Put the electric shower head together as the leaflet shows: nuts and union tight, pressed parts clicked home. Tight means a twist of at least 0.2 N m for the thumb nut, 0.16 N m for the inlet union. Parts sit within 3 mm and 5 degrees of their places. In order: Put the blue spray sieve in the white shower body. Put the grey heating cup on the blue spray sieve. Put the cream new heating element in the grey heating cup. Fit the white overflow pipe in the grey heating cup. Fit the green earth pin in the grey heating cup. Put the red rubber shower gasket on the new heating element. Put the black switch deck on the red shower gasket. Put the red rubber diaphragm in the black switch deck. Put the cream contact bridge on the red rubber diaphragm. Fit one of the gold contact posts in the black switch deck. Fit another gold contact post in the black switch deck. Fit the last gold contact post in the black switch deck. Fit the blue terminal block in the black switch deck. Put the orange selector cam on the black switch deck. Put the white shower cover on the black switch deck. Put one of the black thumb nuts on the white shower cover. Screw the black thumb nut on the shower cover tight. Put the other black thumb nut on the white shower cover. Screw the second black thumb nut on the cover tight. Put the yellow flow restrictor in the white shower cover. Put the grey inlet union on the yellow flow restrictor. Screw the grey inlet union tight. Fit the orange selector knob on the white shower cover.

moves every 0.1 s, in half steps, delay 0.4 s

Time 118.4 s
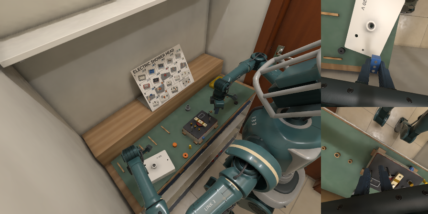C548 R564700417500600501488501401021e628645458 L453699325499600501557501418019e492648260

R600502583500530500500 L591498599500496500500
R594506579500530498500e570504472 L593500599e471486599
R586516573502526498500e588506455 L591498599502496500500e479482605
R571532560502522500500 L589496599502496498500e484488613
R552550543502516502500 L591498599500496498500e492498620
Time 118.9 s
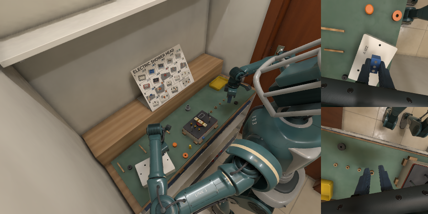C548 R590701439500600501462501408021e665646455 L477698351500600500560500420019e483648276

R529570526500508500500 L591498601e503498630
R511590511 L591500601500496500500e513494627
R502586502 L591498599502496500500
R500568500 L591498599502496500500
R500540500 L591498599
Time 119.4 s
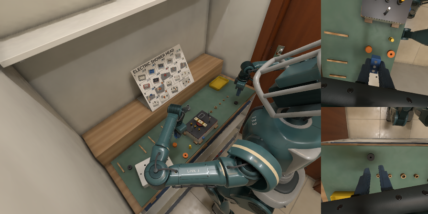C548 R611707456500600501443501418021e686648445 L500698377500600500562500422019e478646305

L591500599502498500500
L581506590502496500500
L572516580
L551536559
L532556538
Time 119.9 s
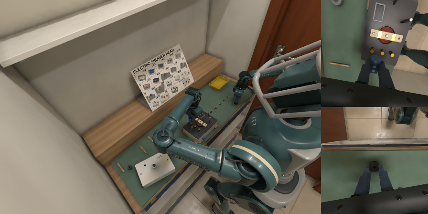C548 R612726458501600501442501418021e684652445 L524698403500600500564500423019e486645339

L513562519
L504556506
L500538500
hold
hold
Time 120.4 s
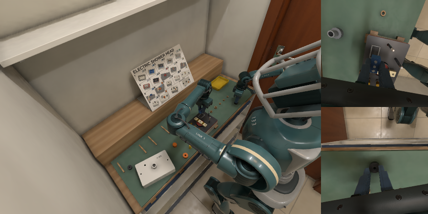C548 R612726458500600501442501419021e684652445 L541704421500600500566500425019e499648358

hold
hold
R500502500500502500515 L500504500500498500500
L498508500
L498514500
L500518500
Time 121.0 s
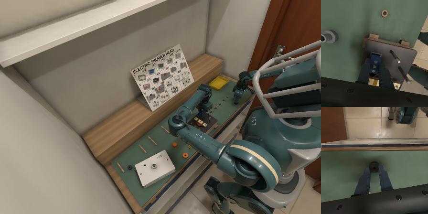C548 R612726458500600501442501419021e684652445 L541712421500600501566501425019e500653359

L500518500
L500514500
hold
R500500500
hold
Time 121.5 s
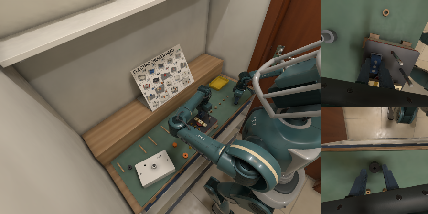C548 R612726458500600501441501419036e684652445 L541715421500600500566500425019e500654359

hold
L500502500
L500496500
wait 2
L500496500
hold
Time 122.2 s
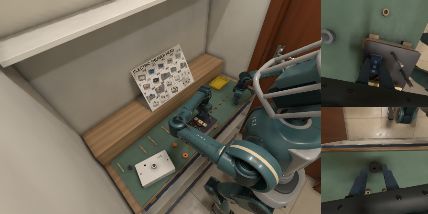C548 R612726458500600501441501419036e685652445 L541716421500600501566501425019e500654359

hold
L500500500
L500504500
hold
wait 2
L500502500500500500515
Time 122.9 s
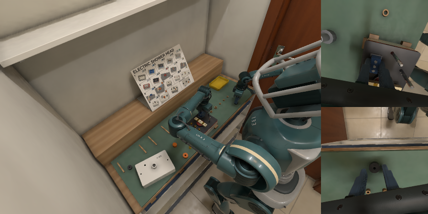C548 R612726458500600501441501419036e685652445 L541715421500600501566501425019e500654359

L500502500500500500509
hold
hold
L500484500
L498458500
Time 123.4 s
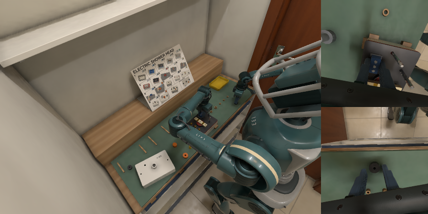C548 R612726458500600501441501419036e685652445 L541716421500600500566501425026e500654359

L495434490500498500500
L487428473500494500500
L473438449500486500500
L456462422500480500500
L445484399498474500500
L440496387498472500500
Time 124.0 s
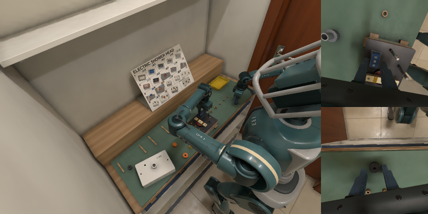C548 R612726458500600501441501419036e685652445 L541708421500600501567501426028e499651358

L436500383498470500500
L436500381500470500500
L436502381498470500500e465494364
L436502379498470500500
L442508389498472498500
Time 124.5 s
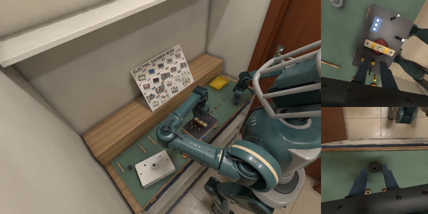C548 R612726458500600501441501419036e685652445 L530699400499600501579501439028e486646339

L449520401498476498500
L460540426498482500500
L473562451498488502500
L487582475498494500500
L495594490
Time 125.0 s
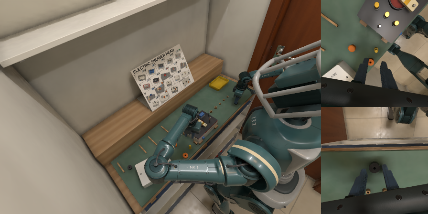C548 R612726458500600501441501419036e685652445 L514700370499600501592501462028e478646303

L498588498500498500500
L500570500e500518506
L500542500
L500518500
hold
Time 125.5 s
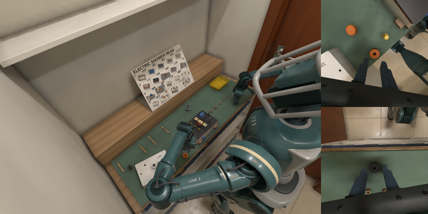C548 R612726458500600501441501419036e685652445 L507716358500600500596500471028e480653289

hold
hold
L500500500500500500512
hold
hold
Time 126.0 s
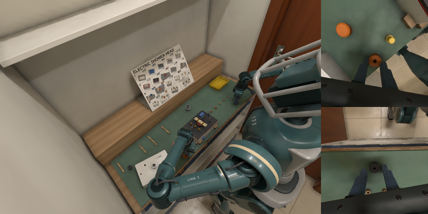C548 R612726458500600501441501419036e684651445 L507727358499600500596501471028e480656290

hold
L500506500
L500520500
L500528500
L500524500
L500516500
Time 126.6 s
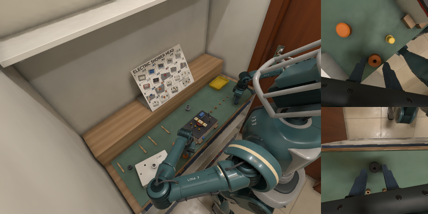C548 R612726458500600501441501419036e684651445 L507727358499600500596501471040e480656290

hold
hold
hold
L500500500500500500460
hold
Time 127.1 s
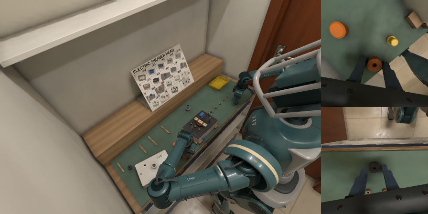C548 R612726458500600501441501419036e684651445 L507732358499600500596501471040e480658291

hold
hold
L500486500
L500460500
L509438511500494500500
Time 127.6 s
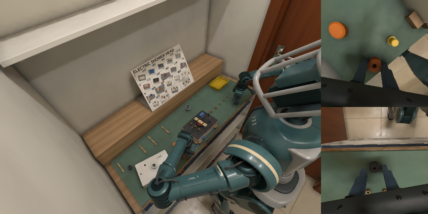C548 R612726458500600501441501419036e684651445 L507732358499600500596501471029e480658291

L527430529500482500500
L547434553500470500500
L564446573498458500500e492490610
L576456584498450500500e499492628
L580458588500448500500e511492631
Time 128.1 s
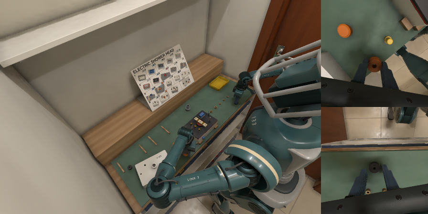C548 R612726458500600501441501419036e684651445 L509723359499600501597501475029e480656291

L581458590502446500500e523490629
L579458590500446500500e534484626
L581458590500446500500e544484620
L582458588502446500500e554482613
L576466582502450500500e557484599
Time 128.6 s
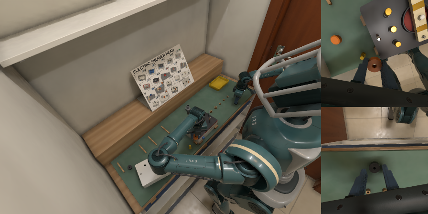C548 R612726458500600501441501419036e684651445 L526710379499600500599501514029e479653318

L564478571502456500500e552484579
L545494552502468498500
L525512527502484498500
L508520508
L500512502500498500500
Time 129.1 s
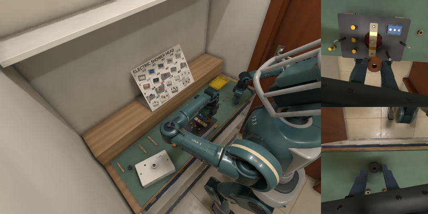C548 R612726458501600501441501419036e684651446 L547700402499600500582501557029e491649348

hold
hold
hold
L500502498
L500504500
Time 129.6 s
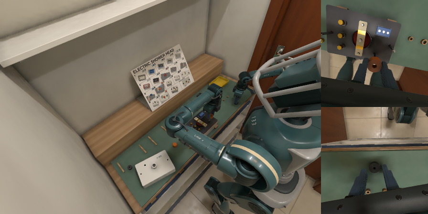C548 R612726458500600501441501419036e684651445 L552702407500600500575500567029e497649356

L500506500
L500506500
L500504500
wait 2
L500504500
L498506500
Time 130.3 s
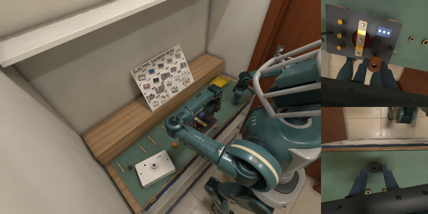C548 R612726458500600501441501419036e684651445 L552703407500600500575500567029e497650356

L498510500
L500512500
L500510500
hold
hold
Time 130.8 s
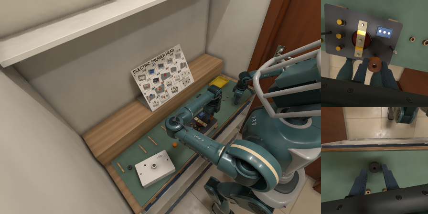C548 R612726458500600501441501419036e684651445 L551704407500600500575500567029e497650356

hold
L500504500
L500510500
L500524500
L500538500
L500544500
L500540500
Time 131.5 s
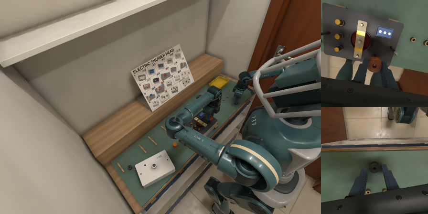C548 R612726458500600501441501419036e684651445 L551706407500600500575500567028e497651356

L500530498
L500520500
L500510500
hold
hold
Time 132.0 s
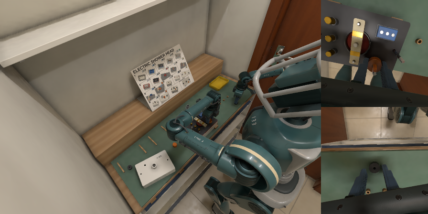C548 R612726458500600501441501419036e684651445 L551714407500600500575500567028e497656355

L500504500500500500514
L500504500500500500511
L500502500
hold
L500484500
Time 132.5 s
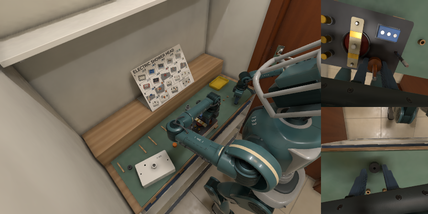C548 R612726458500600501441501419036e684651445 L551717407500600500575500567028e497657355

L500458500
L498430498
L496408498
L485410489498502500500
L467430474498504500500
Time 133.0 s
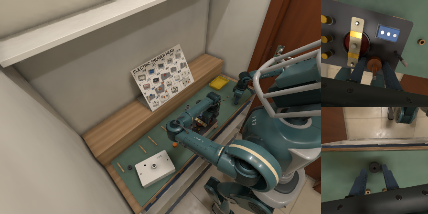C548 R612726458500600501441501419036e684651445 L551715407500600500575500567039e497657355

L442460457500506500500
L421486440500506500500
L406504429500508500500
L400514425498510500500
L396518423498510500500
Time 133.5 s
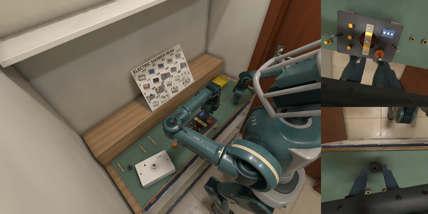C548 R612726458500600501441501419036e684651445 L547695403500600500576500565039e494647352

L396518421498508500500
L396518421500508500500
L396518423500510500500
L396518423500510502500
L396518421498510502500
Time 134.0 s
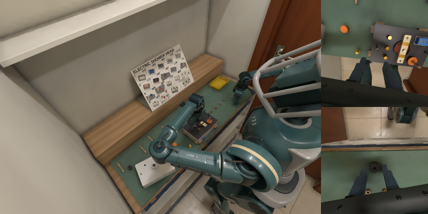C548 R612726458500600501441501419036e684651445 L522697385500600500581500559039e481648326

L396518421498510502500e516496393
L396518423500508500500e523496405
L396518425500508500500e524496415
L396518423500510502500
L402520427500510502500
